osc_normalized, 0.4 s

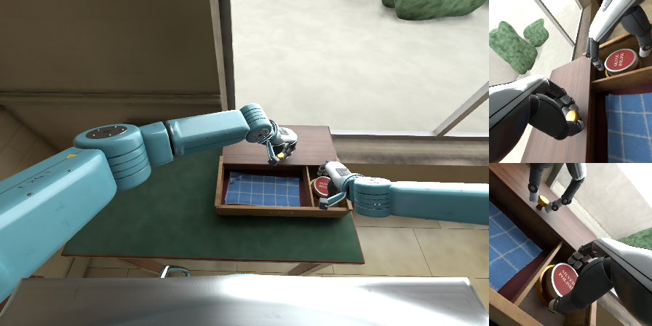R 407 -249 878, 9 0 -100, 100 -2 9, 74, tips 15 2 125, 22 92 126, 4 92 125. L 493 -116 914, 0 0 -100, -56 83 0, 18, tips 15 -29 124, 22 -61 126, 4 -64 125. Base. Head 0 57. Camera 107 0 1459, 55 0 -83, 0 -100 0

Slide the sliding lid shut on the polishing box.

[-0.004, -0.009, 0.205, 0.000, 0.000, 0.000, -0.55, 0.000, 0.000, 0.000, 0.000, 0.000, 0.000, 0.000, 0.000, 0.000, 0.000, 0.000, 0.000, 0.000, 0.000, 0.000, 0.94, 0.000, 0.000, 0.000, 0.000, 0.000, 0.000, 0.000, 0.000, 0.000, 0.000, 0.000, 0.000, 0.000, 0.000]
